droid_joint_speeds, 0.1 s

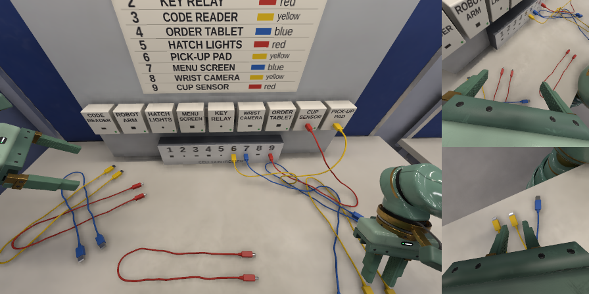R joints -3 77 -3 136 143 -131 -73, 212 -339 64, -49 10 -86, 21 98 0, 30. L joints 102 91 -86 122 137 -74 -17, 424 316 216, 29 -57 -77, -89 -45 0, 110. Torso joints 283. Base. Head -3 44. Camera 170 -4 502, 72 -4 -70, -5 -100 0

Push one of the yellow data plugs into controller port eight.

[0.13, -0.09, -0.22, 0.01, -0.08, -0.12, -0.03, 0.73, 0.00, 0.00, 0.00, 0.00, 0.00, 0.00, 0.00, 0.00, 0.000, 0.000, 0.000, 0.00, 0.00, 0.00]
